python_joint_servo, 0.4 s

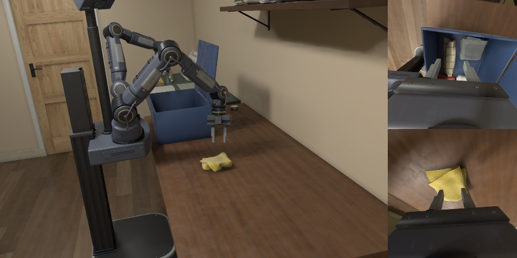R joints -1 42 -7 93 -37 58 -46, 480 -293 106, -13 -26 -96, 92 -38 -3, 43. L joints -8 0 -37 103 -19 68 66, 327 433 273, 0 0 -100, 100 0 0, 56. Torso joints 546. Base. Camera 72 -1767 711, 18 93 -33, 97 -22 -8
right.servo_j([-0.026, 0.733, -0.115, 1.617, -0.652, 1.015, -0.810])
right.gripper.move(0.043)
left.servo_j([-0.140, 0.003, -0.652, 1.798, -0.325, 1.186, 1.161])
left.gripper.move(0.056)
torso.move(0.546)
base.move(0.000, 0.000, 0.000)

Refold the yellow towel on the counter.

right.servo_j([-0.150, 0.777, -0.132, 1.660, -0.785, 1.008, -0.783])
